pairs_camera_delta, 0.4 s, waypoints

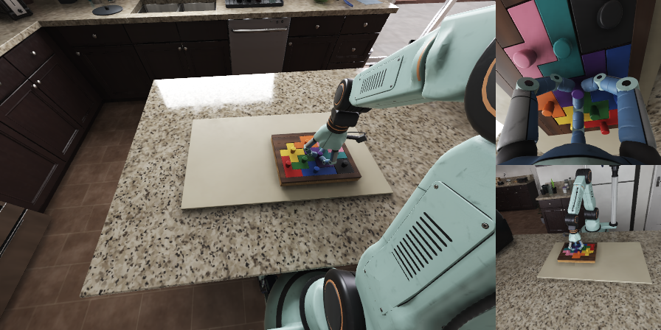R 257 -31 621, 0 54 84, -63 65 -42, 12, tips 0 -14 132, 12 6 132, -12 7 131. Base. Camera 554, 0 -54 -84

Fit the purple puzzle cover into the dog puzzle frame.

position x=+0 y=+1 z=+0 grip=+7 thumb thumb_x=+0 thumb_y=-5 thumb_z=+1 index index_x=+4 index_y=+2 index_z=+0 middle middle_x=-4 middle_y=+2 middle_z=+1 | base forward=+0 left=+0 turn_left=+0.0
